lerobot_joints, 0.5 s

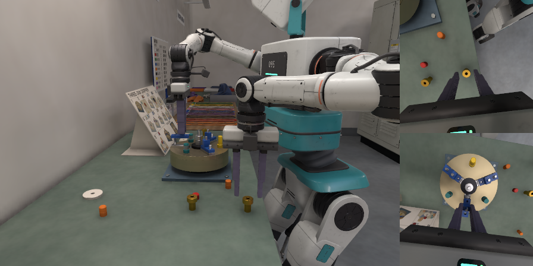R joints 114 20 -111 96 -68 77 -97, 445 -59 968, 0 0 -100, 22 97 0, 21. L joints 79 72 -87 138 -98 87 -42, 303 264 876, 0 -1 -100, -95 31 0, 46. Torso joints 349. Base. Camera 509 881 1192, -13 -96 -24, -99 14 -1
{"right_j1.pos": 114.2, "right_j2.pos": 19.6, "right_j3.pos": -110.7, "right_j4.pos": 96.1, "right_j5.pos": -68.3, "right_j6.pos": 76.6, "right_j7.pos": -97.2, "right_grip.pos": 16, "left_j1.pos": 78.9, "left_j2.pos": 72.3, "left_j3.pos": -87.4, "left_j4.pos": 137.9, "left_j5.pos": -98.2, "left_j6.pos": 86.8, "left_j7.pos": -42.5, "left_grip.pos": 36, "t1.pos": 349.4, "forward.pos": 0.0, "left.pos": 0.0, "turn_left.pos": 0.0}

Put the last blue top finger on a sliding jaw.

{"right_j1.pos": 113.2, "right_j2.pos": 19.5, "right_j3.pos": -111.3, "right_j4.pos": 96.5, "right_j5.pos": -69.4, "right_j6.pos": 75.5, "right_j7.pos": -96.8, "right_grip.pos": 0, "left_j1.pos": 78.9, "left_j2.pos": 72.3, "left_j3.pos": -87.4, "left_j4.pos": 138.0, "left_j5.pos": -98.2, "left_j6.pos": 86.8, "left_j7.pos": -42.5, "left_grip.pos": 36, "t1.pos": 349.4, "forward.pos": 0.0, "left.pos": 0.0, "turn_left.pos": 0.0}
